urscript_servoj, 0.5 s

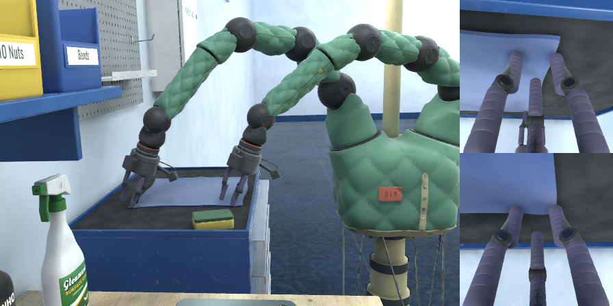R joints 64 20 31 68 -39 26 23, 274 -789 21, 1 -38 -93, 85 50 -19, 33. L joints -67 75 11 62 0 29 9, 264 -505 21, 2 -38 -93, 85 50 -19, 32. Torso joints 347. Camera 1480 -367 388, -98 -11 -19, -10 99 -4
servoj([1.1236, 0.3487, 0.5398, 1.1900, -0.6737, 0.4625, 0.3985]) # right
rq_move(174) # right
servoj([-1.1695, 1.3125, 0.1861, 1.0866, -0.0048, 0.5138, 0.1624]) # left
rq_move(174) # left
set_torso([0.347])

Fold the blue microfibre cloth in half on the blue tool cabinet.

servoj([1.1330, 0.3314, 0.5551, 1.2101, -0.6828, 0.4457, 0.4053]) # right
rq_move(213) # right
servoj([-1.1789, 1.2945, 0.2027, 1.1152, -0.0173, 0.4852, 0.1811]) # left
rq_move(211) # left
